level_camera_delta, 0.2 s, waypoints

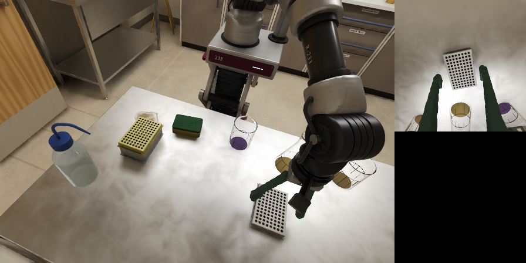R 231 481 198, -1 100 1, -94 -1 35, 96. Camera 1409, 6 75 66, 100 -7 0

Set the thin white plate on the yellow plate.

R499499500500500500500
